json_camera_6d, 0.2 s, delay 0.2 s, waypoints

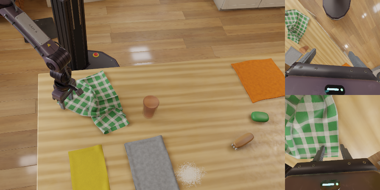R -345 32 1283, -10 58 81, -43 71 -56, 51. L 95 -452 1174, -10 58 81, 55 -64 53, 110. Camera 1101, 10 -59 -80
{"right": {"position": [-0.345, 0.032, 1.283], "rotation": [0.896, 0.406, -0.180, -0.432, 0.705, -0.562], "gripper": 0.051}, "left": {"position": [0.095, -0.452, 1.174], "rotation": [-0.829, -0.496, 0.259, 0.551, -0.643, 0.532], "gripper": 0.110}}

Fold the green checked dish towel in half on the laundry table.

{"right": {"position": [-0.344, 0.031, 1.288], "rotation": [0.900, 0.400, -0.175, -0.424, 0.707, -0.566], "gripper": 0.030}, "left": {"position": [0.095, -0.451, 1.175], "rotation": [-0.829, -0.496, 0.259, 0.551, -0.642, 0.533], "gripper": 0.110}}
